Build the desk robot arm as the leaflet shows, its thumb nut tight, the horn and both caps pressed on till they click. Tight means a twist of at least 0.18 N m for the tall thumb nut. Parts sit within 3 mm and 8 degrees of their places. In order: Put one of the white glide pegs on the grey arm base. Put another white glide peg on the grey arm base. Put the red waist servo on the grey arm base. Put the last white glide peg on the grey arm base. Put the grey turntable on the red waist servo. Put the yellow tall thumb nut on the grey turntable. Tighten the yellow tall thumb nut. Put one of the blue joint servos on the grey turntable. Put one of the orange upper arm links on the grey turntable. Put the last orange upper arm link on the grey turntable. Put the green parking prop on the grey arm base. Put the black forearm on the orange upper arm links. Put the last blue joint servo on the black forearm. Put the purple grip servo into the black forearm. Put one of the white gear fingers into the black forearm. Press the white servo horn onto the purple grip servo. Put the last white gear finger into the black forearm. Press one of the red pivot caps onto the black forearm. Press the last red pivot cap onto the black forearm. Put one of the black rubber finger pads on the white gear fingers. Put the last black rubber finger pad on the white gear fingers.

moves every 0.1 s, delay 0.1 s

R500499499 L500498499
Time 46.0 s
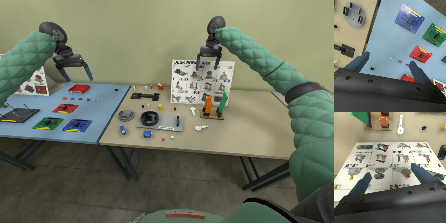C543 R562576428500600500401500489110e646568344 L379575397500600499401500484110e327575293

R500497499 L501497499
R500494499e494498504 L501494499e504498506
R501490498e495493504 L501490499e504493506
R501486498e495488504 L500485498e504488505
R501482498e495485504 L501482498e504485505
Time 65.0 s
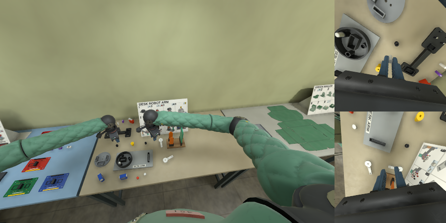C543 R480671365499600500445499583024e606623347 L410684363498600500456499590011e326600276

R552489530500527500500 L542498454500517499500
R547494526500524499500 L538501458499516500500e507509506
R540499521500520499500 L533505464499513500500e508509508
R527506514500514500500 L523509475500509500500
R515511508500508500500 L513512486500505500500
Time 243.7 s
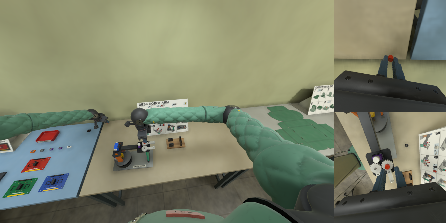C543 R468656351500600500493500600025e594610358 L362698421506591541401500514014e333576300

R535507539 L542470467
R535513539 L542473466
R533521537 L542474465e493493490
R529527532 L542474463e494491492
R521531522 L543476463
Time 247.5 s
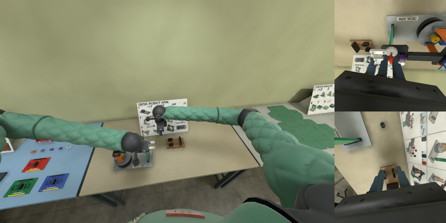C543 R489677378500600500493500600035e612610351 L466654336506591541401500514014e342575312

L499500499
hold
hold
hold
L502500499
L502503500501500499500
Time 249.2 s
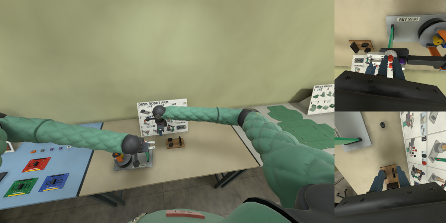C543 R489677379500600500493500600035e612610351 L466658336507591542401501514014e341578311

hold
hold
hold
hold
hold
L501491499e501491503
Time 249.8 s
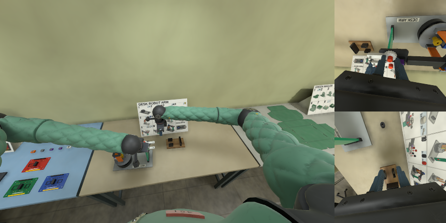C543 R489677378500600500493500600035e612610351 L466658336507591541401501514025e341578311

L500483500500501501500
L498474505499502501500
L493472513498504502510
L485482527496508504500e492469496
L477498539494511506500e492470496
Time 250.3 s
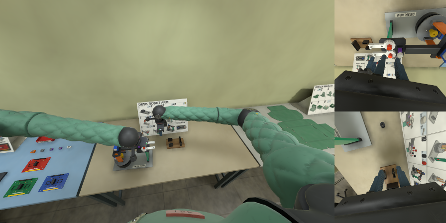C543 R489677378500600500493500600035e612610351 L464649340507592539402500518030e339570311

L473512546493513507500e496476499
L471520546493513506500e499486500
L469525541492514506500e500492501
R501498499 L465526535492514506500e501492502
R498492498 L458527527492515506500
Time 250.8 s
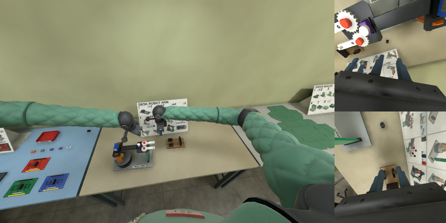C543 R489677378500600500493500600035e612610351 L449658362504597525409493541035e337560309

R494488498 L453527518492516505500
R482494497 L449527509492516504500
R470505496 L447527503493515504500e492502489
R458518495 L443529497493514504500e491500488
R454526495 L444528494493514503500
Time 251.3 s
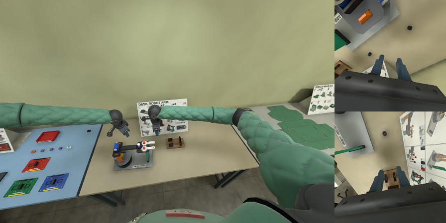C543 R480676378500600500493500600035e606611353 L423672370502599511424494565035e332558303

R455533495 L449531492493513503500
R459534495500500501500 L459534492494511502500e496519492
R467536496 L469537493495509502500e499528495
R476534497 L479536494497506501500e502530498
R487529498 L489531495498503501500e506523505
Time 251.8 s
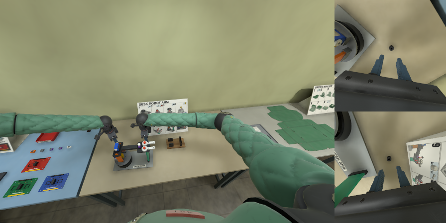C543 R460694376500600499493501600035e586621354 L401689367500600500439500579035e328563295

R495520499 L497522497
R501512500 L502513498
R501505499 L503506499
R501501499 L501501499
hold
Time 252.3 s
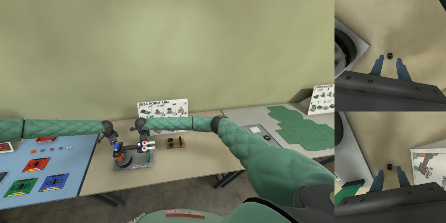C543 R457702376499600500493500600035e581625352 L399699366499600499440501580035e329570296

hold
hold
R501507499
R501514498
R501516497
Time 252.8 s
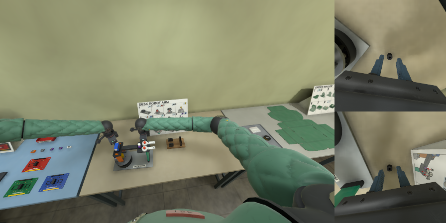C543 R457704376499600500493500600035e581626352 L399699366499600499440501580035e329570296

R501512498501500500491
R500507499
R500502499
hold
R501499499500500500474
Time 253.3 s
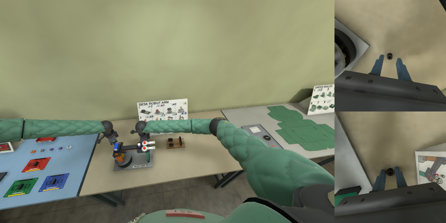C543 R457709375500600500493500600026e579628351 L399699366499600499440500580035e329570296

hold
hold
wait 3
R502491499
R502483499
R502471499
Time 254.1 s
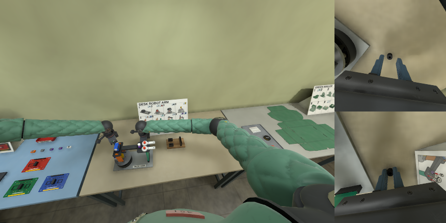C543 R457708375500600500493499600016e580628351 L399699366499600499440501580035e329570296

R502462497
R504451495
R506445493
R510442489
R515443484e512484507
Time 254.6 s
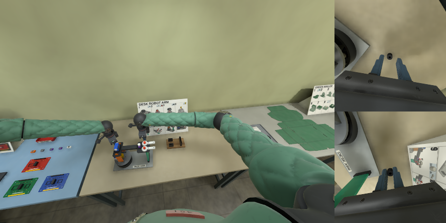C543 R459686373499600501493499600016e584620355 L399699366499600499440501580035e329570296

R522448477
R527453472
R529457469
R529460468
R528467468
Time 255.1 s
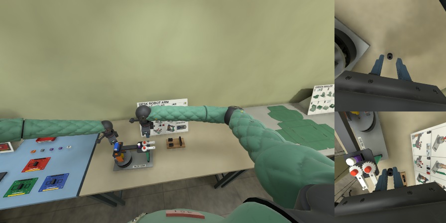C543 R470661361499600501493499600016e595611357 L399699366499600499440500580035e329570296

R526475470
R518493478
R510507488
R504511495
R502506497
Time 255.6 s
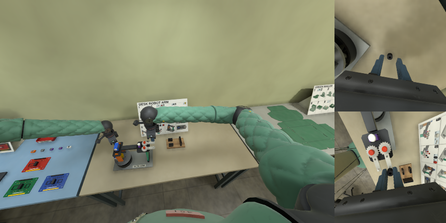C543 R479655351500600500493500600016e604609355 L399699367499600499440500580035e329570296

R501502498
hold
hold
hold
R501501499
R501504499
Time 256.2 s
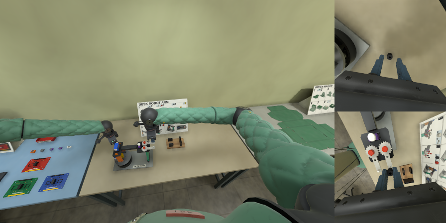C543 R479657350500600500493500600016e604610355 L399699366499600499440500580035e329570296

hold
hold
hold
R501499498
R501501498499500500500
R501504499
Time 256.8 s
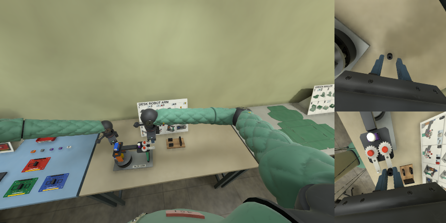C543 R479658350500600500493500600016e604611354 L399699366499600499440501580035e329570296

R500504500
R500504499
R500504498
R501505497
R501504497
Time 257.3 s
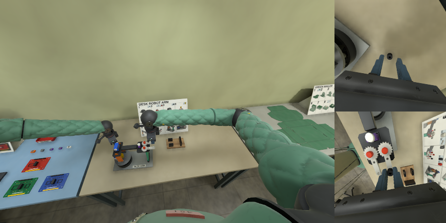C543 R479661350500600499493501600016e604612354 L399699366499600499440501580035e329570296

R502503498
hold
hold
R501499499
hold
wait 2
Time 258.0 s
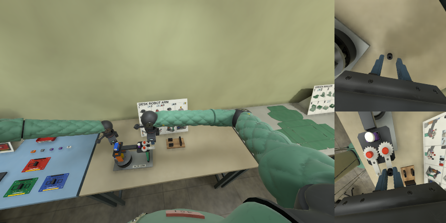C543 R479662350500600499493501600016e604613353 L399699367499600499440501580035e329570296

hold
hold
hold
R502501500501500500500
R502502500
R501499499500500500500
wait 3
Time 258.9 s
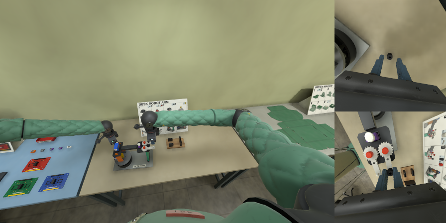C543 R479662350500600500493500600016e604613354 L399699367499600499440500580035e329570296

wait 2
R501499499500500500515 L501499499
R501499498500501500511 L502505499
R502499498 L504511500
L504514499501500500500
L503513499501500500491
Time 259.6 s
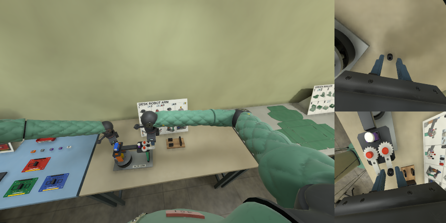C543 R479662350500600500494500600027e604613353 L399701367499600499440501580035e330572297

R501498499 L501508499
L501503499
hold
hold
L501498499500500500474
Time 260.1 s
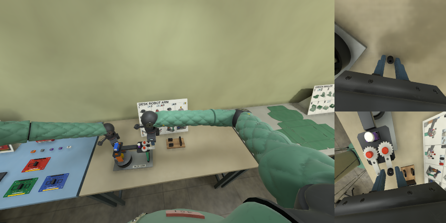C543 R479662350500600500494500600027e604613353 L400706367499600499440500580026e331574297

hold
hold
hold
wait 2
R501492499 L501492498
R502485500 L501484498
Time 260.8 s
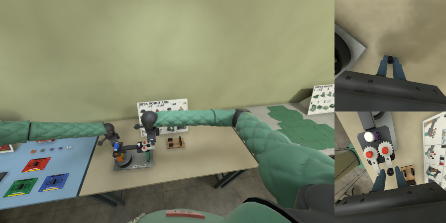C543 R479662350500600500494500600027e604613353 L400705367499600499440500580016e330574297

R507479505 L502472499e498488500
R515478512500500500540 L504463499e498483501
R525483523500500500540 L509453499e497479500
R532490531500500500540 L515450498
R538496538501500500540 L524448499
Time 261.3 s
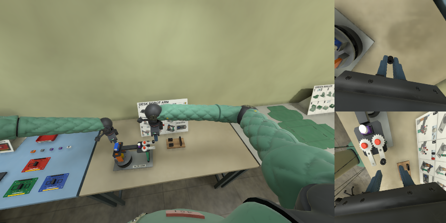C543 R486653357500600500493500600059e610607354 L402689366499600500440500580016e328566295

R540502538501500500540 L532452499
R539506537500500500540 L541458498e513487521
R536508534500500500525 L547466497e518487528
R531513530 L553472495
R523517522 L554478493
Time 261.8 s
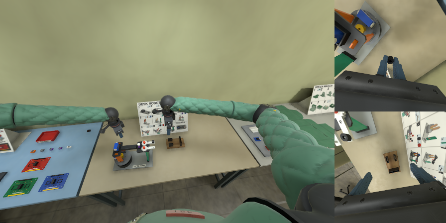C543 R504656376500600500493500600108e626601348 L420668366499600500440500580016e329557299

R514518513 L555479489
R506514505 L554479485e528498533
R502509500 L554478479e528495532
R501505499 L553479475500500500500
L551480471
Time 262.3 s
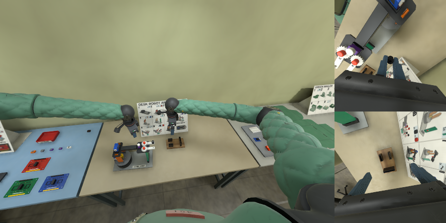C543 R509664381500600500493500600110e630602345 L448658358499600500440500580016e340555313

L549479469
L547481468e529498527
L544484468e529498526
L539490471
L534496473
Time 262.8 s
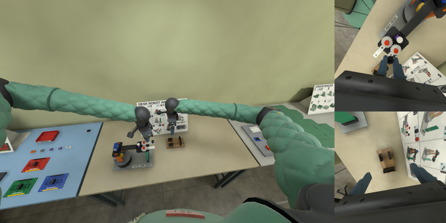C543 R509664381500600500493500600110e630602345 L471648344499600500440499580016e353553326

L523507481
R499499498 L511512490
L502511496
L499506498
hold
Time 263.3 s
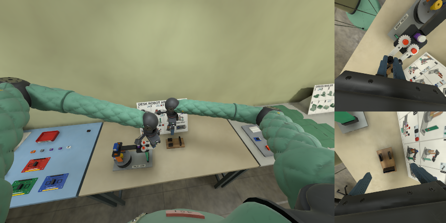C543 R509664381500600500493500600110e629602345 L479652337499600499440500580016e362558333

hold
hold
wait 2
R499499499 L499499499
R498499499
hold
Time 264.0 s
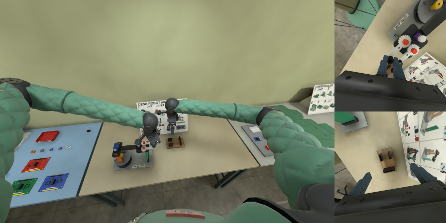C543 R509664381500600500493500600110e630602345 L479652337499600499440500580016e362558333

hold
L499499498
hold
L499501499
L498503501
hold
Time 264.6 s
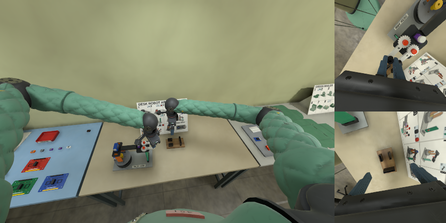C543 R508664381500600500493500600110e629602345 L479653337499600499440500580016e362558333

hold
hold
hold
L500501499
L500503500
L500505499
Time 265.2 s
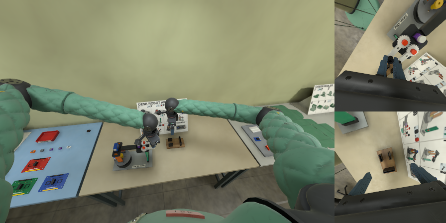C543 R508664381500600500493500600110e629602345 L479654338499600499440500580016e361559333

L499505498
L499505498
L499505498e501501501
L499505498e501501501
L499504498
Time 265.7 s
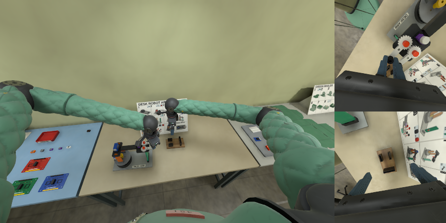C543 R508664381500600500493500600110e630603345 L479657338499600499440500580016e362561333

hold
hold
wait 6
L499499498
L499499497
hold
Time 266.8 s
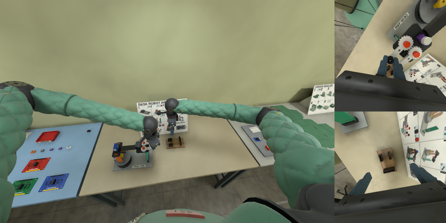C543 R508664381500600500493500600110e629603345 L478659338499600499440500580016e362561333

L500499497
hold
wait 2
L499499499500500500515
L499499499500500500511
hold
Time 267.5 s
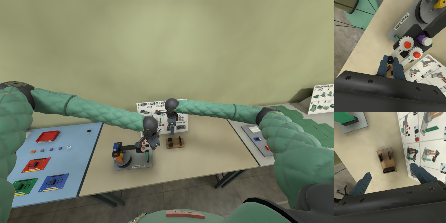C543 R508664381500600500493500600110e629603345 L479659337499600499440500580016e362562333

hold
hold
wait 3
L500492498
L500485498
L500475499
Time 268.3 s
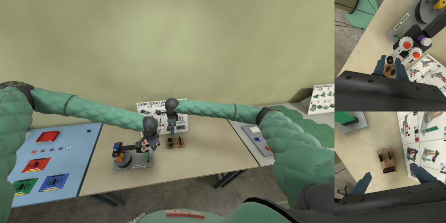C543 R508664381500600500493500600110e629603345 L479658337499600499440500580027e362561333

L498468499500500500540
L492462498500500500540
L484461496500500500540e482475486
L477465495500500500540e477477481
L475472495500500500537e475481479
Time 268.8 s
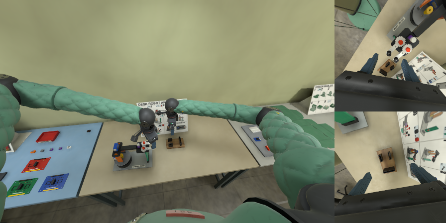C543 R508665380500600500493500600110e629603345 L476642337499600499440500580073e357552329

L480488496
L488501497
L494506499
L499504500
hold
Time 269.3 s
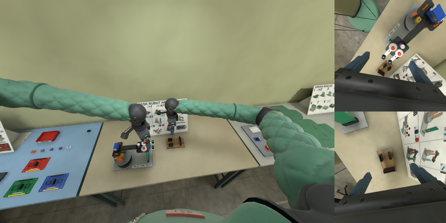C543 R509664381500600500493500600110e630603345 L468637336499600499440500580110e349547323

L501500498
hold
hold
hold
hold
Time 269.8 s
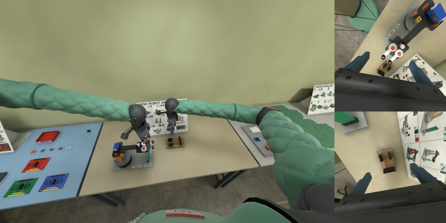C543 R508664381500600500493500600110e630603345 L468637336499600499440500580110e349547323

hold
hold
hold
hold
hold
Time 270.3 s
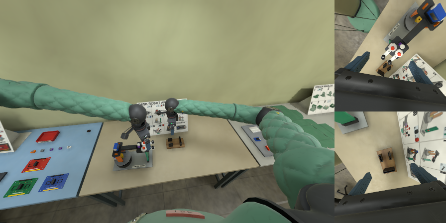C543 R508664381500600500493500600110e630603345 L468638336499600499440500580110e349547323

hold
hold
hold
hold
hold
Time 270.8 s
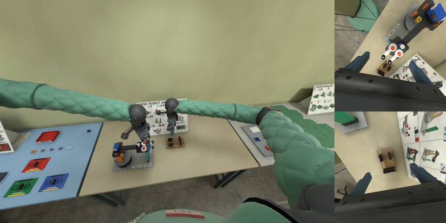C543 R508664381500600500493500600110e630603345 L468637336499600499440500580110e349547323

done
